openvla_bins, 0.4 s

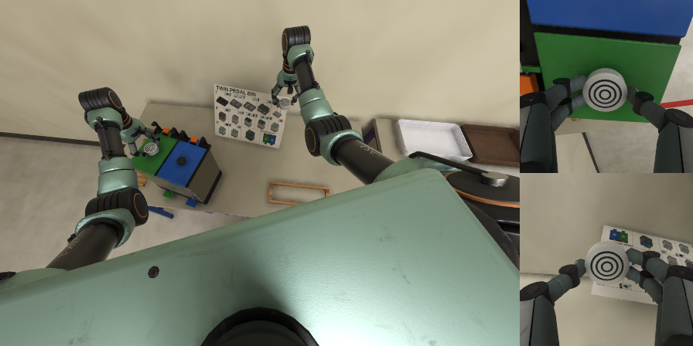R 108 -303 739, 0 42 91, -100 1 -1, 43, tips 0 -30 145, 12 30 146, -12 29 145. L -445 -101 701, 0 41 91, -32 86 -39, 43, tips 0 30 145, 12 -30 146, -12 -30 146. Base. Camera 924, 0 -42 -91

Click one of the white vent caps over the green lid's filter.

128 128 128 128 128 128 56 128 128 128 128 128 128 128 128 128 123 127 129 128 128 128 57 128 128 128 128 128 128 128 128 128 128 128 128
